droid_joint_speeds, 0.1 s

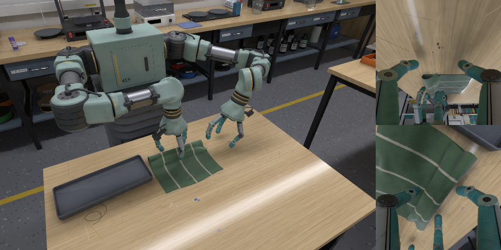R joints 93 11 -92 106 -124 106 62, 426 24 27, 4 1 -100, -100 2 -4, 80, tips 0 -48 147, 41 24 146, -41 24 147. L joints 75 54 -69 110 -110 97 53, 462 194 44, -1 -42 -91, 88 43 -21, 89, tips 0 53 147, 45 -26 147, -46 -26 147. Torso joints 287. Base. Camera 1013 -231 628, -70 37 -61, 47 88 0

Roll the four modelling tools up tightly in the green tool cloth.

[-0.03, 0.00, -0.02, 0.00, -0.02, -0.02, 0.01, 0.44, 0.000, 0.000, 0.000, 0.000, 0.000, 0.000, 0.000, 0.000, 0.000, 0.00, 0.00, 0.00, 0.00, 0.00, 0.00, 0.00, 0.37, 0.000, 0.000, 0.000, 0.000, 0.000, 0.000, 0.000, 0.000, 0.000, 0.000, 0.000, 0.000, 0.00]
